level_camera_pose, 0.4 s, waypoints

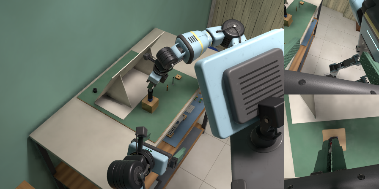R 35 939 926, -31 94 15, 45 0 89, 4. L 63 720 463, 50 48 72, 85 -10 -52, 110. Base. Camera 1103, 0 73 68, 100 0 0
R509735482469594515545500589004 L516680366550548572585490448110 B500500500

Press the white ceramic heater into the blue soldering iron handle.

R509735482469594515545500589000
